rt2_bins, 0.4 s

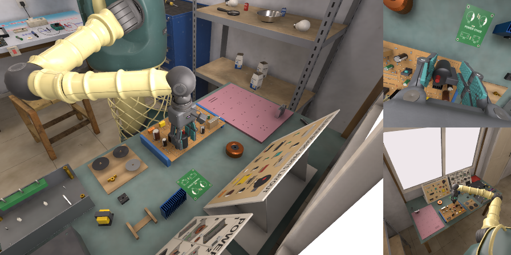R 492 -683 100, 1 0 -100, -55 -84 -1, 53. Base. Camera 644 -1177 629, -18 71 -68, 97 24 0

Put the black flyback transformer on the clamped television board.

0 116 120 122 128 128 130 156 128 128 128
